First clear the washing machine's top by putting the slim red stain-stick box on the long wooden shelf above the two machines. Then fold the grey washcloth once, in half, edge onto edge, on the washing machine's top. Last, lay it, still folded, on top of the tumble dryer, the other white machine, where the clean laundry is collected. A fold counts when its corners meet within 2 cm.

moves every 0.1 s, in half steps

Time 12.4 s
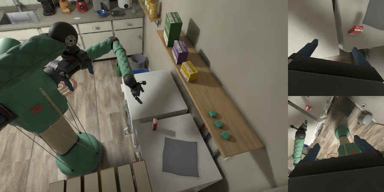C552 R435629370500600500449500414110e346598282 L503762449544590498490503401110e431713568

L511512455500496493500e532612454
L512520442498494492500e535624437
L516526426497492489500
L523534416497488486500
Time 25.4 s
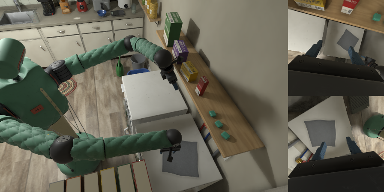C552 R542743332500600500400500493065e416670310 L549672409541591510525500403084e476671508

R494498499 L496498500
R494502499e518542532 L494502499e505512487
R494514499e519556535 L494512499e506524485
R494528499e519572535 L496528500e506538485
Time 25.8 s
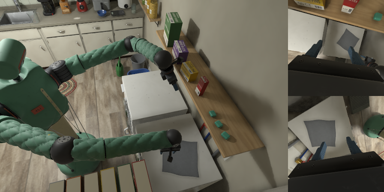C552 R542745332500600500400500493065e415671309 L548674409540591510525500403084e476673508

R496542500e519582535 L498542499e505548487
R497552498e520586533 L498550499e507552488
R496546500e520580533 L497544498e507550488
R496538500e518576532 L494538499e505548487
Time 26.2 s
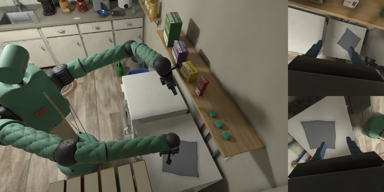C552 R542756332500600500400500493065e416682310 L549685409540591511525500403084e476682509

R494532499e518574532 L494532499e505544487
R492536498e518578532 L493536500e505546487
R494536499e519580535 L494536499e506548485
R496540500e519582535 L497540498e506550485
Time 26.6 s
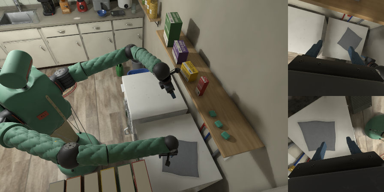C552 R542764332500600500400500493065e416690309 L548693409540591510525500403084e476691509

R496542500e519582535 L498542499e506552485
R497544498e518582532 L498544499e507552488
R497536498e518576532 L496536500e505546487
R496538500e518576532 L494536499e505546487
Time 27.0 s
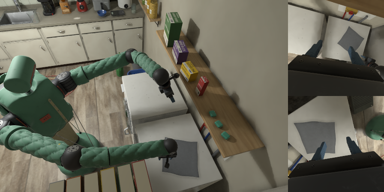C552 R542774331500600500400500493065e416700310 L549703409540591510525500403084e476701509

R495536501e518576532 L494534499e506546485
R496532500e518572532 L496530500e506542485
R494524499e516566531 L496522500e506538485
R496512500e515556533 L497512498e506528483
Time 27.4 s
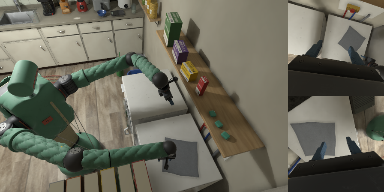C552 R542782332500600500400500493065e416708310 L549710409540591510525500403084e476709509

hold
hold
R494496499
hold
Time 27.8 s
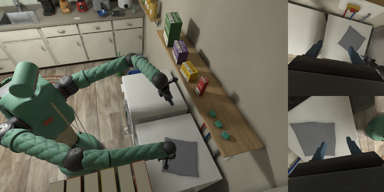C552 R542782332500600500400500493065e416709310 L548711409540591510525500403084e476710508

hold
R493508496 L497510493501504503500
R486520489 L497530486502510504500
R479534480 L497554477503518507500
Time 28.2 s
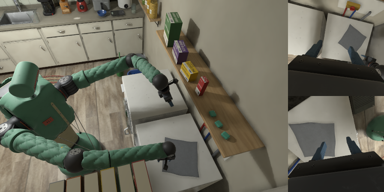C552 R541784331500600500400500492065e415709308 L549714408539591510522501402084e476711508

R473544475 L497572470503526511500
R467552469 L497584466503530511500e512534484
R463554464 L497594463504532512500
R463546464 L497592463503532514500
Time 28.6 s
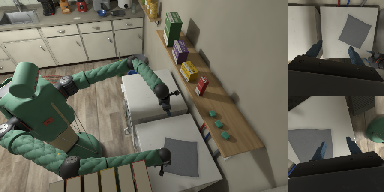C552 R535796324500600499400500492065e412712299 L549732401533594505500505400084e478718507

R466534468 L498594461503534514497
R472524476 L497596463503534514500e516538470
R478516482 L497596463503532514500
R486508489 L498592464502532513500
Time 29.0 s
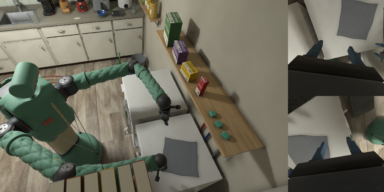C552 R530802319500600500400500493065e408712292 L549754393523597501475507403081e480725503

L499588467503534514500
L503582472504534512500
L504574474504532512500e514532457
L505574475504530512500e514528453
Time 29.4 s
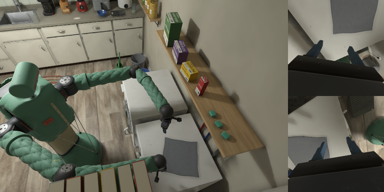C552 R529803318500600500400500493065e408712291 L550773386513599499451506413081e482733498

L510574476503526511500
L514580476502522508500
L522588476501518505500
L528594477501516505500
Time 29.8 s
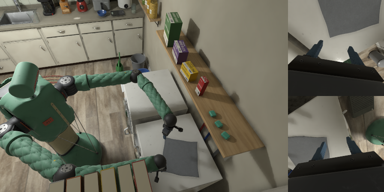C552 R529803318500600500400500493065e408712291 L554791381506600499436503423081e484740490

L532592477501516505500e512542433
L532580482501514505500
L527566486501514505500
L520548491501510503500
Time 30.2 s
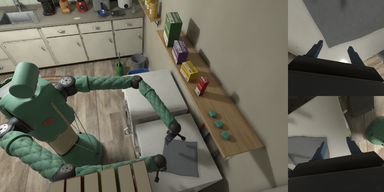C552 R529803318500600500400500493065e408712291 L562810377501600500428500431081e486747481

L515532495500508500500
L508516495500504500500
hold
L498498499
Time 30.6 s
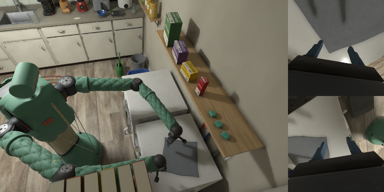C552 R529803318500600500400500493065e408712291 L564815376500600500426500433081e486750477

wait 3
R496496500
R494494499
hold
hold
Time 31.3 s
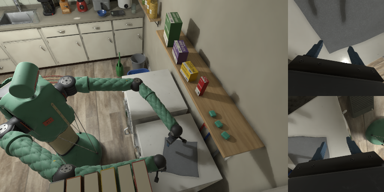C552 R529802318500600500400500493065e408712291 L564815376500600500426500433081e486750477

R496496500
hold
L498498499
L497514493
L497530489500498500500
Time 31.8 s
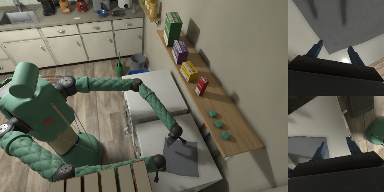C552 R529802318500600500400500493065e408712291 L564818375500600500426500433081e486750477

L498538485500496500500
L498536485501496498500
L496532491501496498500
L498522499
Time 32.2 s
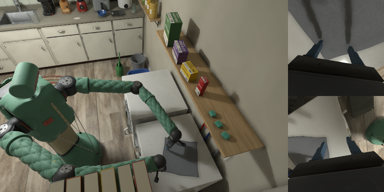C552 R529802318500600500400500493065e408712291 L564826373500600501428500431081e486755473

L497510501
L496504500
L496502500
L497502501
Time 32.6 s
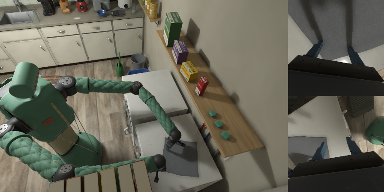C552 R529802318500600500400500493065e408711291 L564828373500600500428501431081e486756473

L498502499
L497502501
L489502510500502500500
L482502522500506500500
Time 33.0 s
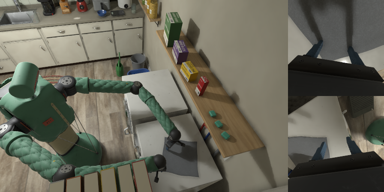C552 R529802318500600500400500493065e408712291 L563829374500600500427500432081e486756474

L476500537500510500500
L471500545500512500500
L470502550500512500500
L467502550500514500500
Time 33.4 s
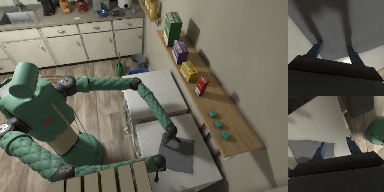C552 R529802318500600500400500493065e408712291 L558829384501600500421500438081e484757485

L466500552502514501500
L467500550502514501500
L467502550500514500500
L467502550500514500500
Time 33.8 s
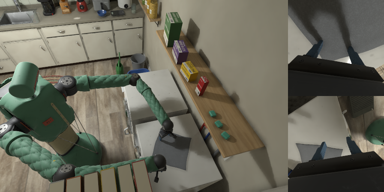C552 R529802318500600500400500493065e408712291 L551829394501600499415500447081e481756498

L466500552502514501500
L467502548502514501500
L474502540502512501500
L480502530500508500500
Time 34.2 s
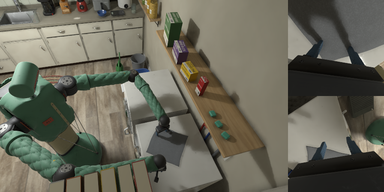C552 R529802318500600500400500493065e408712291 L546829404500600500411500455081e477756509

L488502516500504500500
hold
hold
R506506517 L497480501
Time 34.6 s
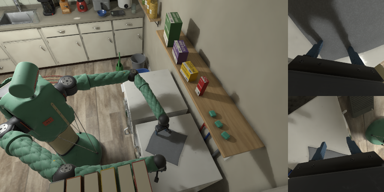C552 R529802318500600500400500493065e408712291 L545829405500600500410500456081e476756511

R514514539e535540554 L501462503502502501497
R517518550500504500500e539542563 L511458502500508500500
R520514549500508500500 L519462500500514500496
R517514543501514498500 L520474498500524500500
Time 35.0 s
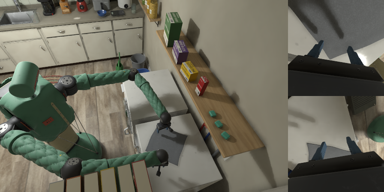C552 R534807329500600500400500497065e413715299 L548821405500600500407500463077e477753511

R512514538501518498500 L520486498501532498497
R512516538500522500500 L523490500501536498500
R515514541500522500500 L528492500500538500500
R517514545501522498500 L532494501500538500500e514502462
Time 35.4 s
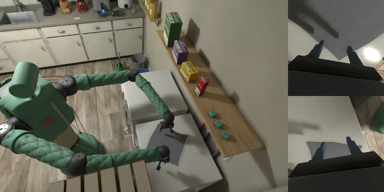C552 R538811337500600500401500513065e417720307 L554820405500600500401500490074e478753508

R518516544501520498500 L532494501501538498495e514502462
R517516543500520500500 L531492500501536498500e516502458
R515516541498522499500 L531494500500536500500
R515514541498522499500 L532494501500536500500
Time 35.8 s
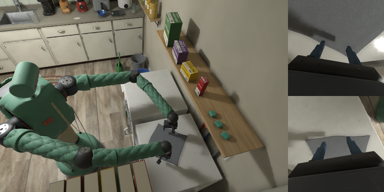C552 R542815347500600500404500529065e421725317 L562820405500600500402500517069e480752503

R514516543500520500500 L532494501501536498496
R511512537501518498500e521576571 L526496499501532498500e507510465
R507508527499514497500e515574560 L520494498501526498500e512506461
R501508517498510499500 L514494499501518498500
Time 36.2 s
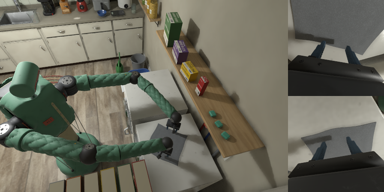C552 R546818354500600500408500540065e423732325 L568820405500600501408500539065e481751499

R499502513500508500500 L508494498500512500500
R499498506 L503494502500506500500
hold
hold
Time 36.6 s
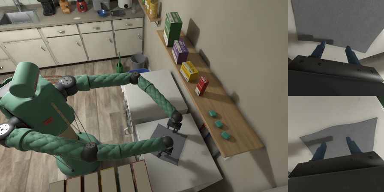C552 R546819356500600500410500543065e424734328 L569819406500600501409500542065e481751498

L497496498
R494500499 L497500498
R494512499 L497512498
R496526500 L499524497
R497532501 L501530498
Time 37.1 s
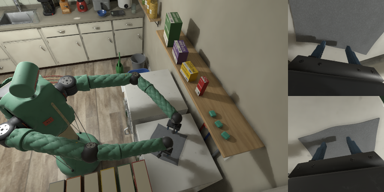C552 R546822356500600500409500543065e424737329 L569823405500600501409500542065e482753497

R496532500 L501530498
R493528500 L498526499
R492518498499500497500 L497518498
R491510499 L496510500
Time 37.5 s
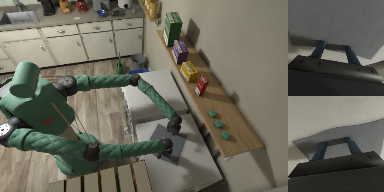C552 R547829356500600500409500542065e424741330 L570829405500600501409500542065e482755496

R492504498498500499497 L496506500500500500497
R494506499
L498504499
hold
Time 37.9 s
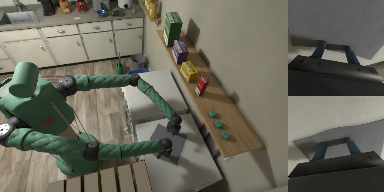C552 R547829356500600500409501542063e424742331 L570829405500600500409500542062e482756496

hold
L496506500
R494504499500498500492 L496504500500500500493
R494502499 L497504501500498500500
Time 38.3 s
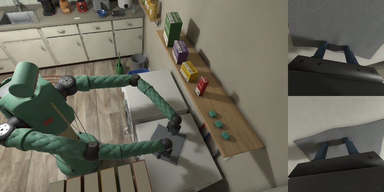C552 R547829356500600500409500542055e424743332 L570829405500600500409500542055e482756496

R493502500500498500493 L497504501500498500492
hold
R493502500500502500492 L496504500500502500493
R493502500501500498500 L496504500500500500500
